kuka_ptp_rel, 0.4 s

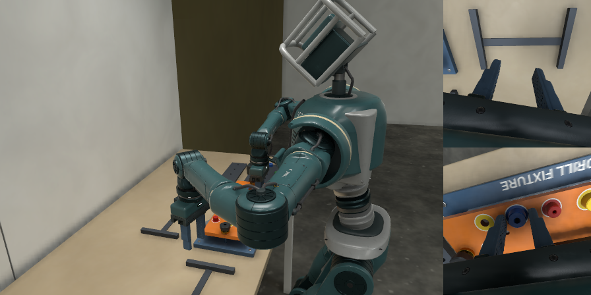R joints 78 39 -100 129 -109 82 -94, 304 -111 74, 0 0 -100, -11 99 0, 33. L joints 113 93 -114 131 -92 89 -148, 304 366 167, 0 -1 -100, 12 99 0, 47. Torso joints 430. Base. Camera -129 1049 699, 42 -84 -34, -90 -44 -4

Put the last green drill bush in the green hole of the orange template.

R: PTP_REL {A1 2.02, A2 10.78, A3 1.21, A4 3.45, A5 2.70, A6 0.02, A7 -6.40}
